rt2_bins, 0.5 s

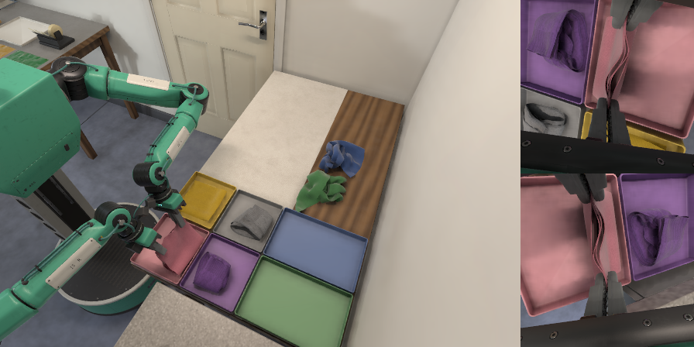R 566 -53 108, 37 12 -92, 93 0 38, 3. L 567 51 110, 37 -12 -92, -93 0 -38, 3. Base. Camera 1016 -286 1013, -26 56 -79, 91 42 0

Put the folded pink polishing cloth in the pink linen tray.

0 93 128 93 127 95 128 254 94 129 93 129 95 128 252 128 128 128
